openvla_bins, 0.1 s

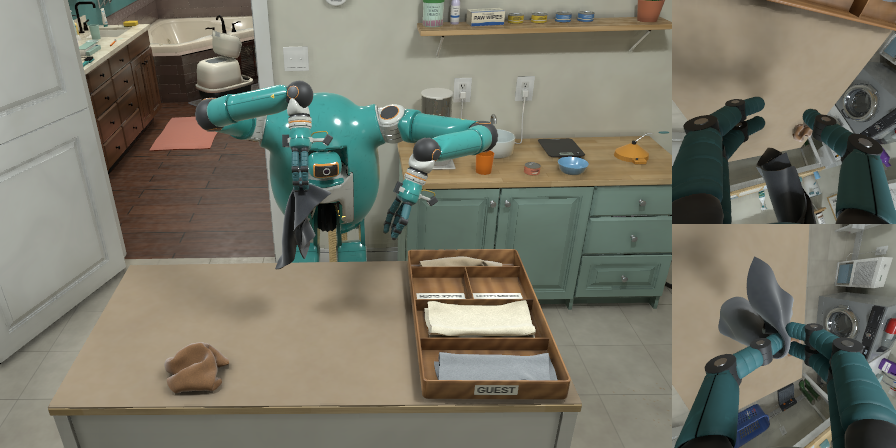R -88 -97 1573, 2 100 -2, -1 -2 -100, 1, tips 0 -8 143, 12 9 145, -12 10 145. L 156 21 1677, -37 92 15, 12 21 -97, 39, tips 0 29 146, 12 -28 147, -12 -28 147. Base. Camera 1878, -3 -87 -48

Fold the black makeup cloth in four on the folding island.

128 128 128 128 128 128 0 128 128 128 128 128 128 128 128 128 128 128 128 128 128 128 80 128 128 128 128 128 128 128 128 128 128 124 128
